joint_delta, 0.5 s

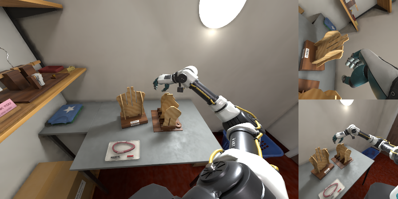R joints 21 70 107 83 -58 -31, 528 -434 336, 43 -8 -90, 69 67 28, 31, tips 15 24 124, 21 70 125, 4 70 125, -13 70 121, -28 72 109. Torso joints 361. Base. Head -33 36. Camera 78 -54 696, 66 -44 -61, -54 -84 1

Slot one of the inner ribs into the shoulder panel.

R535499415540469600503t500499500i500501500m500502500r500501500l500502500 B500500500
